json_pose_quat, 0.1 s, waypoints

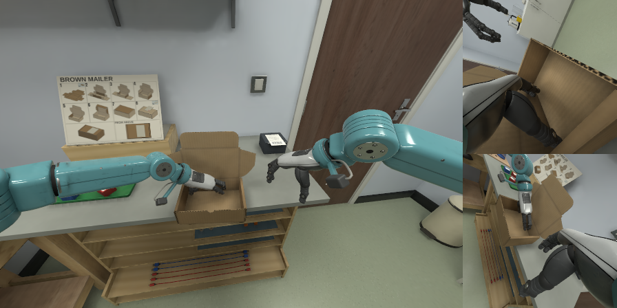R 448 -199 1033, 0 0 -100, 83 55 0, 87, tips 15 -4 124, 21 97 126, 4 99 125. L 579 28 905, 40 -4 -92, 6 100 -2, 96, tips 15 12 123, 21 -104 125, 4 -106 125. Base. Head -7 34. Camera 168 -12 1349, 82 -11 -56, -13 -99 0
{"right": {"position": [0.448, -0.199, 1.033], "rotation": [0.001, 0.472, 0.882, -0.001], "gripper": 0.087, "thumb": [0.015, -0.004, 0.124], "index": [0.021, 0.097, 0.126], "middle": [0.004, 0.099, 0.125]}, "left": {"position": [0.579, 0.028, 0.905], "rotation": [0.205, 0.027, 0.978, -0.016], "gripper": 0.096, "thumb": [0.015, 0.012, 0.123], "index": [0.021, -0.104, 0.125], "middle": [0.004, -0.106, 0.125]}, "base": [0.000, 0.000, 0.000], "head": [-0.128, 0.595]}

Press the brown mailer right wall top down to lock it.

{"right": {"position": [0.448, -0.202, 1.033], "rotation": [0.002, 0.459, 0.888, 0.002], "gripper": 0.077, "thumb": [0.015, 0.002, 0.125], "index": [0.021, 0.094, 0.126], "middle": [0.004, 0.097, 0.125]}, "left": {"position": [0.600, 0.023, 0.903], "rotation": [0.231, 0.087, 0.969, -0.019], "thumb": [0.016, 0.011, 0.123], "index": [0.021, -0.106, 0.125], "middle": [0.004, -0.105, 0.126]}, "head": [-0.118, 0.595]}
